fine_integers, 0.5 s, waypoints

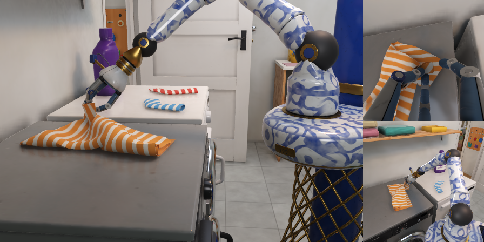R 517 -465 922, 65 -28 -71, -76 -32 -56, 25, tips 0 -6 145, 39 22 147, -7 8 146. Camera 962 535 1181, -60 -75 -28, -78 63 -1
51743,-46521,92227,-21454,16981,-10907,2493,0,-564,14479,3904,2230,14654,-668,848,14606

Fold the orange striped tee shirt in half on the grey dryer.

51638,-46969,92027,-21457,16992,-10917,993,0,-71,14226,3933,2240,14658,-133,79,14182
